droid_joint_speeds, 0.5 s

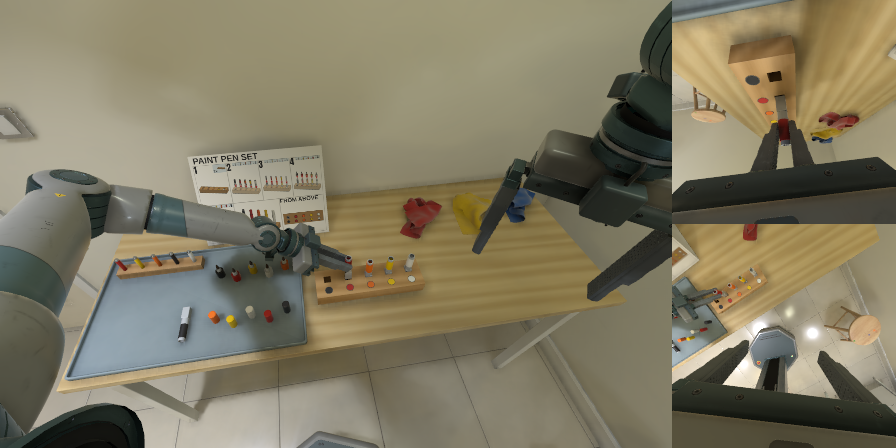R joints 101 46 -73 137 -66 101 -66, 394 -200 488, -1 0 -100, -34 -94 0, 128. L joints 70 42 -112 98 97 -9 -33, 597 76 119, 25 -73 -64, 94 33 0, 19. Torso joints 885. Base. Camera 134 15 808, 65 13 -75, 19 -98 0

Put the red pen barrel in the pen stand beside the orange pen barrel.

[0.00, 0.00, 0.00, 0.00, 0.00, 0.00, 0.00, 0.00, -0.19, -0.02, 0.16, -0.12, 0.11, -0.05, -0.24, 1.00, 0.000, 0.000, 0.000, 0.000]
